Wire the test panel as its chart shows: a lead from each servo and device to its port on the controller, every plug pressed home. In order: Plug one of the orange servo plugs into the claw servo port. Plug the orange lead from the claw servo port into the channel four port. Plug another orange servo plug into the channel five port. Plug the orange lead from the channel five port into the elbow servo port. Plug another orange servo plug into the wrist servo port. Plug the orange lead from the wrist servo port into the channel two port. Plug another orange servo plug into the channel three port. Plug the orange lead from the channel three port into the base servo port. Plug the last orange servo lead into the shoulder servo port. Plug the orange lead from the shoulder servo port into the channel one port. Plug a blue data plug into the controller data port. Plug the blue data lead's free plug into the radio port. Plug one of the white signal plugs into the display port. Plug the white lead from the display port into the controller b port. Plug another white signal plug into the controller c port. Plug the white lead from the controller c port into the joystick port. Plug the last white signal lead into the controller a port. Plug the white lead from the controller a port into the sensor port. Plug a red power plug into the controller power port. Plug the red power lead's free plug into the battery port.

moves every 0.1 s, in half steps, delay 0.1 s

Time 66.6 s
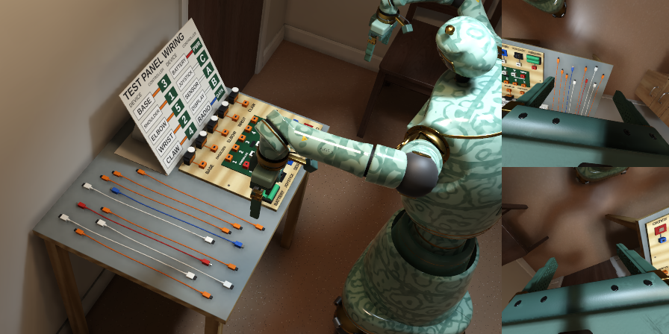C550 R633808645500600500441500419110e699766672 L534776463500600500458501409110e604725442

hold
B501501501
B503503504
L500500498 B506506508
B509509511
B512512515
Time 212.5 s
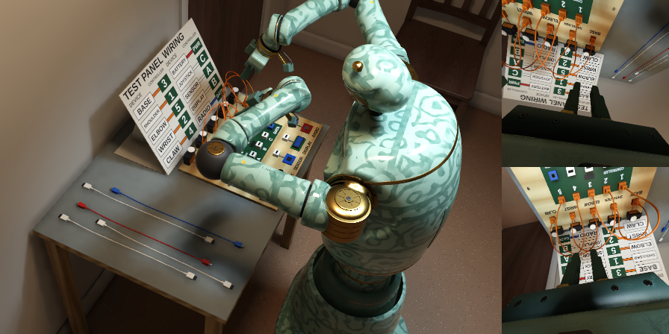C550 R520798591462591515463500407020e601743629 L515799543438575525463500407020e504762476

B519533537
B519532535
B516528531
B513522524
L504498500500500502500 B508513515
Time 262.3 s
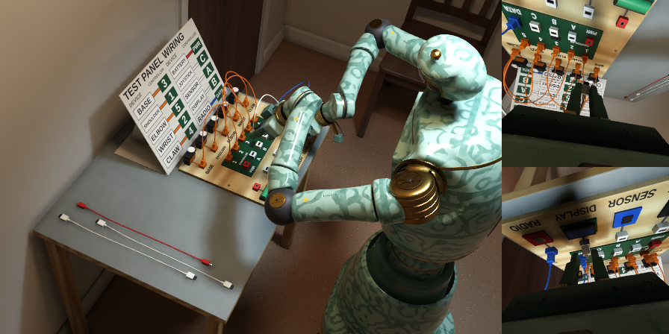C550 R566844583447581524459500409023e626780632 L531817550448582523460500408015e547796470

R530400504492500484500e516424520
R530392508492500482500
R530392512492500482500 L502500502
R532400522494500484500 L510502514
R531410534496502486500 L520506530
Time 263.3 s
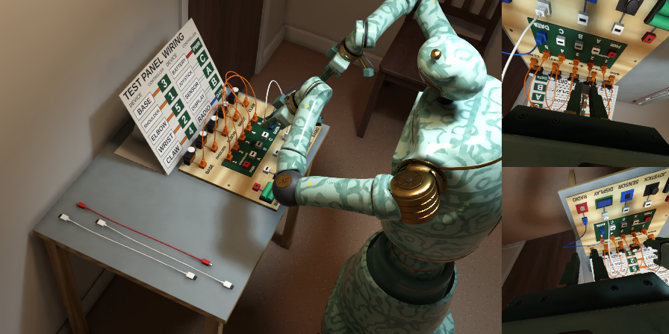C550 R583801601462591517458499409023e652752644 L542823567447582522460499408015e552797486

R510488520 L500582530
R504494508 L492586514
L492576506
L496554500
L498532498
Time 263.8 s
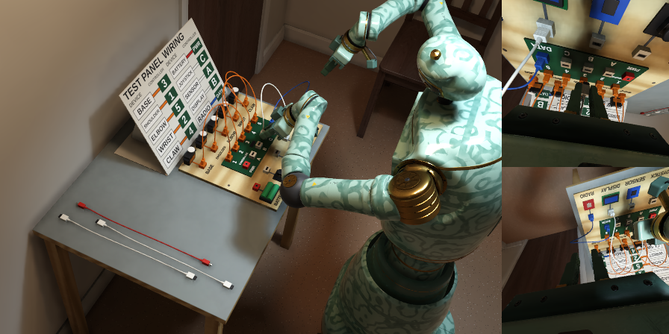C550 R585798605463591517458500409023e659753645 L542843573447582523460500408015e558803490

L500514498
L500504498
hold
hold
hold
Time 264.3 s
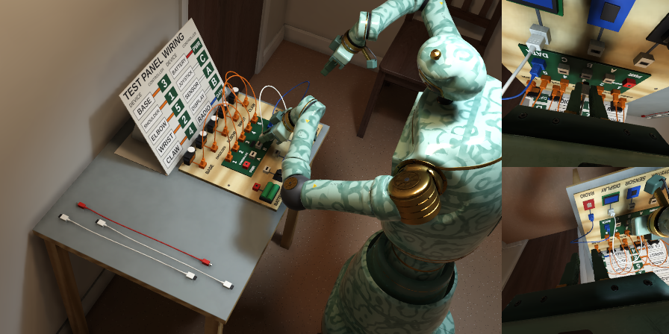C550 R585798605463591517458500409023e659752645 L541846573447582523460500408015e559805489

L498506500
L496514502
L498514502
L500508500
L502506498
L502508498
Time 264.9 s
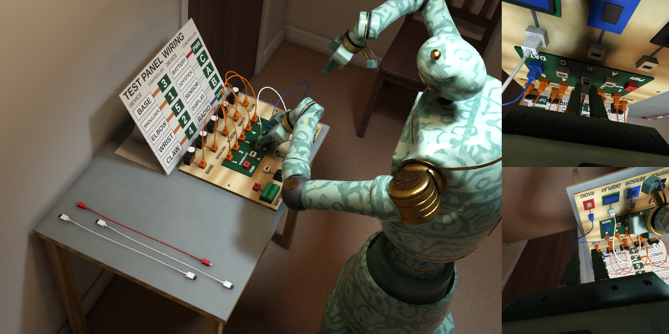C550 R585798605463591517458500409023e659752645 L541848573447582523460500408015e560805489

L500508498
L502510498
L502512498
L502516498
L502520498
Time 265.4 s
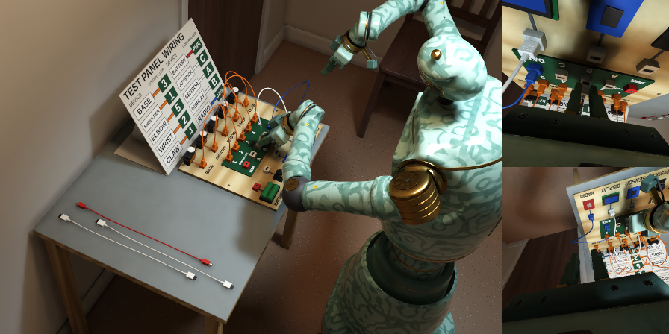C550 R585798605463591517458500409023e659752645 L541850573446581524460500408015e560806489

L500522498
L502514498
hold
hold
R500500500 L502506498e496494502
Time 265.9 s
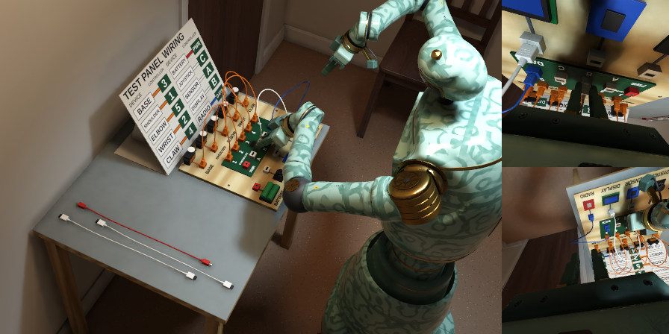C550 R585798605463591517458500409023e659752645 L541851573446581524460500408015e560807489

R500500500 L502502498498500496510
L502500498498500496508
hold
hold
L502496500
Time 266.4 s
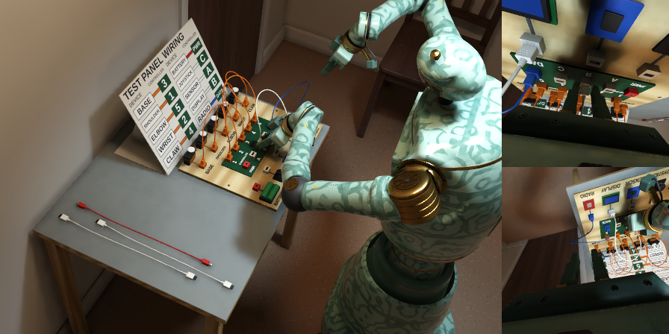C550 R585798605463591517458500409023e659753645 L541851573448582523460500408023e560806489

L508488498
L514474494
L522448490500500502500
L526424488502500504500
L522404490502502506500e488480506
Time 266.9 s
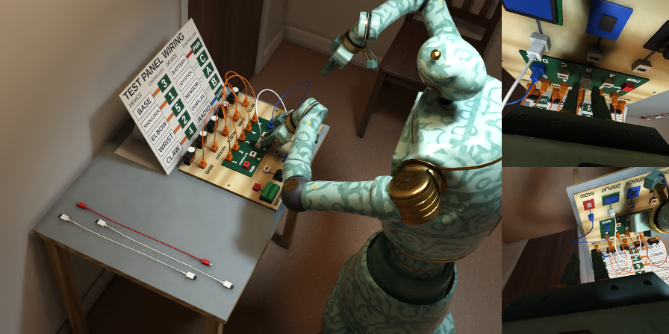C550 R585798605463591517458500409023e659753645 L544845572447582523460500408023e559806488

L516390492502502508500e486468514
L510382494504500508500e488464520
L510380496504500508500e490462524
L510384496502500508500e488452526
L508396496502500508500e474424520
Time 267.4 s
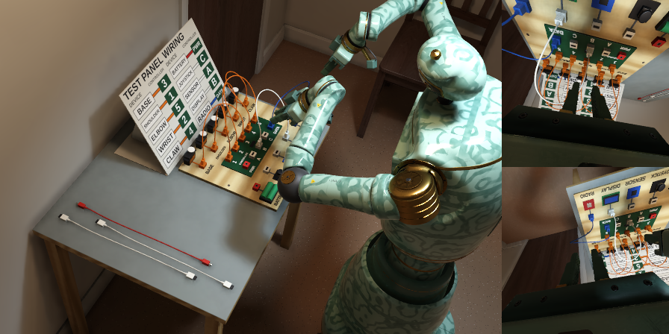C550 R585799605463591517458500409023e659753645 L548817570443578527458501409023e556798492

L506420498502500506500e468414508
L504448498502500504500e474426502
L502474498500500502500e486458500
hold
hold
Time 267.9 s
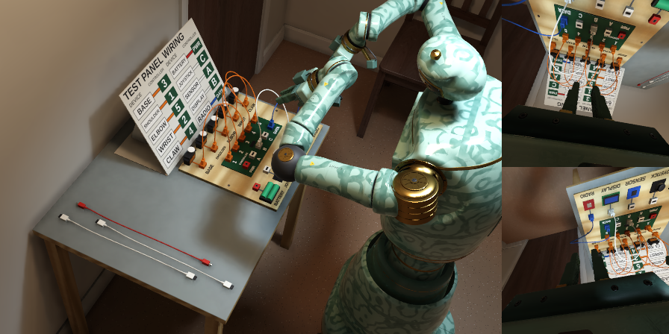C550 R585799605463591517458500409023e659753645 L549799570439574529458500409023e550781494

hold
hold
B501502501
B503505503
B506508504
B509512506
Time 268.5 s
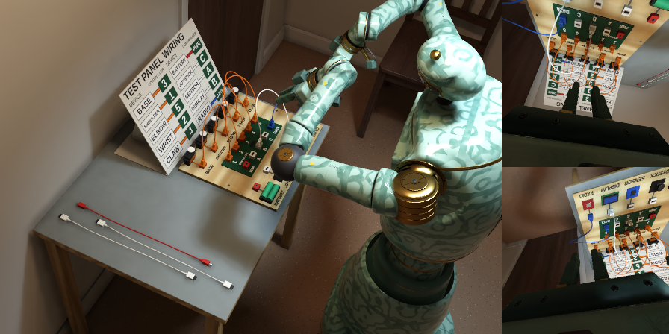C550 R584798604463591517458500409023e657753644 L548798569439574528458500409023e549781493

B512515508
B514518510
B516521512
B518524513
B519527514
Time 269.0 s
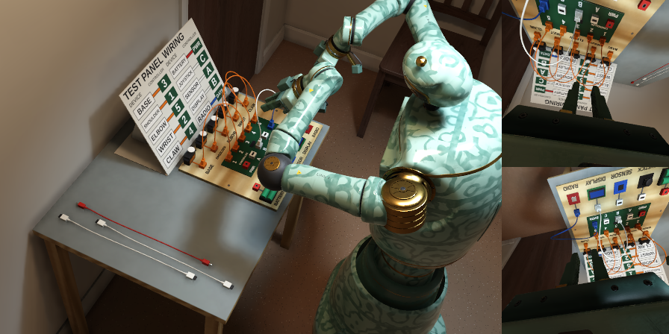C550 R571799596462591515461500408023e643753639 L537798560438574526461500408023e540781484

B521529515
B523530516
B524532517
B524534518
B525534518
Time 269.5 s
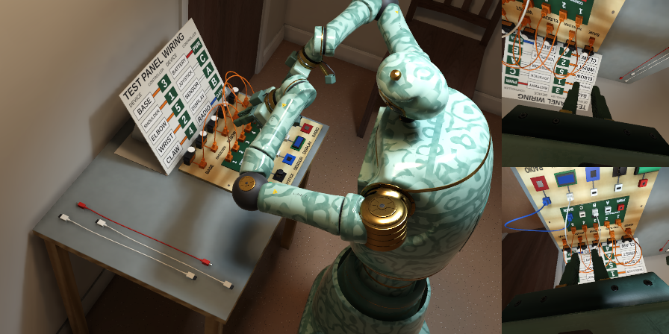C550 R549799581461591513467500406023e619753628 L517799543437574522466500406023e525781467

B525534518
B525534518
B525533518
B524533518
B522531516
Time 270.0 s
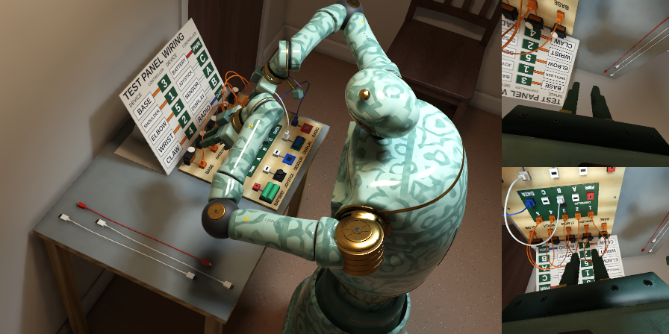C550 R525798562461591511473500404023e591753613 L495798521436574518473500404023e508781447

B522529515
L502498500 B520527515
B518525514
B517522512
B515520510
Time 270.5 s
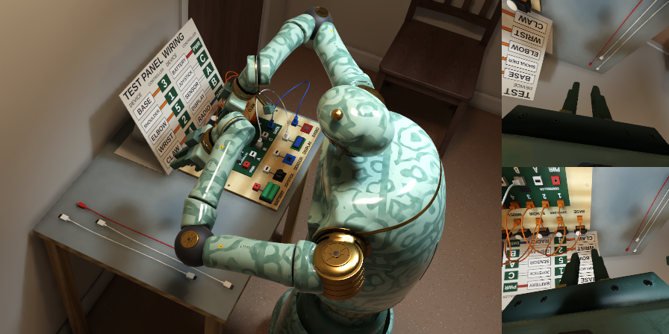C550 R505799544460591509479500402023e568753599 L477799502435574514478500402023e495781428

B512517509
B510513507
B507509505
B504506503
hold
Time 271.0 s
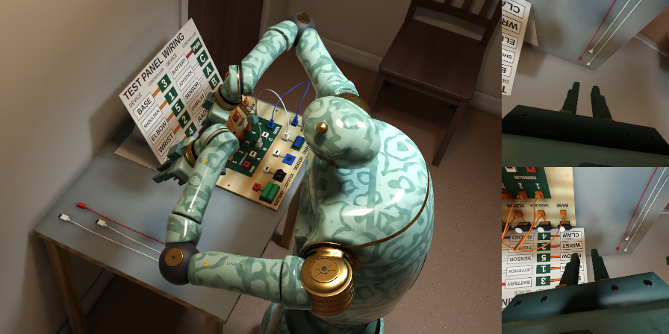C550 R495799534460591507482500402023e556753591 L469799491434574513481500402023e488781418

hold
hold
hold
hold
R504504486500502494500 L492504490492510502500e496496484
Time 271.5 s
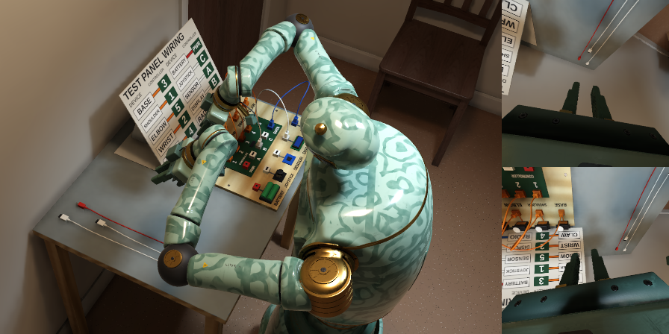C550 R494799533460591507482500402023e556753590 L468798490434574512481500402023e488781417

R510512468498502488500 L480510478482522506500e493496466
R515522440494504478500 L465520457468540510500e493514442
R521530416492508468500 L451528441454556513500
R523536402493510462500 L441532431446564515500
R528538398491510460500 L437534427442568519500e507528404
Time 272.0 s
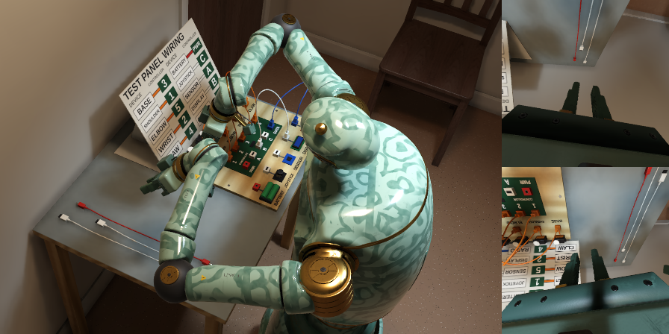C550 R497803522475597505478500402023e543749584 L461803482433573515456477413023e487783406

R530538398489510460500 L437536427440570521500e511518402
R530540394487510460500 L435536425438570523500
R528540396487508462500 L439536433438568523500
R528540398487508462500 L443536443438570523500
R527538400485510462500 L451536459436570525500
